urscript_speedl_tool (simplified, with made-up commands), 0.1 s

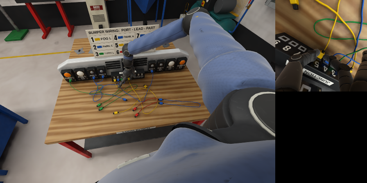R -79 843 783, -3 98 22, -79 11 -61, 64, tips 0 -15 178, 15 126 155, -15 16 179. Base. Head -30 53. Camera 1752, 0 80 60, 100 0 0

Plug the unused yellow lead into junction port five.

speedl(in_tool([0.000, 0.000, 0.000, 0.00, 0.00, 0.00]), a=5)
rq_move(134)
set_thumb([0.000, -0.029, -0.015])
set_index([0.000, 0.000, 0.000])
set_middle([0.000, -0.025, -0.010])
set_base([0.000, 0.000, 0.00])
set_head([0.00, 0.00])
